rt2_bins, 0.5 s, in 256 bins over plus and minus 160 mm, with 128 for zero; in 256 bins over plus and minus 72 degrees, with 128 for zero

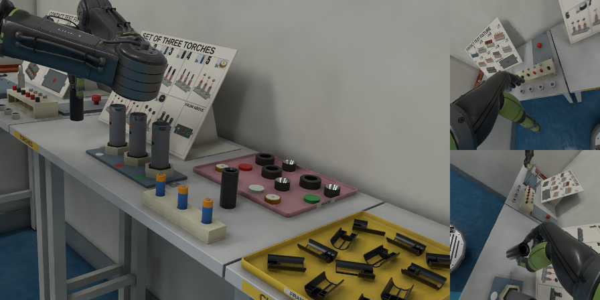R 390 -156 142, 0 1 -100, 53 85 1, 16, tips 15 24 124, 16 67 125, 6 43 68, -9 40 60, -21 39 54. L 391 216 181, 0 -1 -100, -100 0 0, 96, tips 15 12 123, 21 -106 124, 4 -106 125, -13 -107 122, -28 -104 102. Base. Camera -569 -1053 422, 85 43 -31, 47 -88 7

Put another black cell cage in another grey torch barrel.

0 124 86 183 128 128 119 252 128 128 128 128 128 128 128 129 125 127 129 126 128 129 126 128 128 128 128 128 128 0 128 128 128 128 128 128 128 128 128 128 128 128 128 128 128 128 128 128
